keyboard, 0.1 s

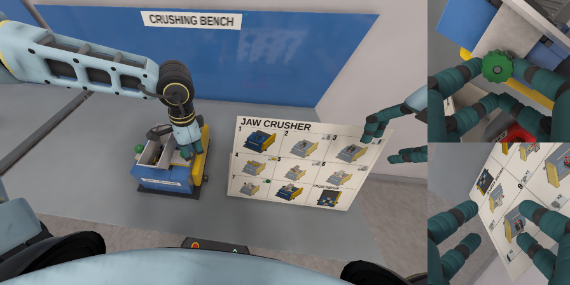R 355 235 173, 1 100 0, -42 0 91, 36, tips 19 -26 131, 19 26 131, -19 26 131, -19 -26 131. L -73 368 250, 0 100 0, -45 0 89, 22, tips 19 18 130, 19 -20 131, -19 -6 126, -19 5 126. Camera 549, 0 80 61, 100 0 0

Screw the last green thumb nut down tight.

L> s2 e8 x15 thumb 0 2 1 index 0 -2 2 middle 0 -2 1 ring 0 2 1
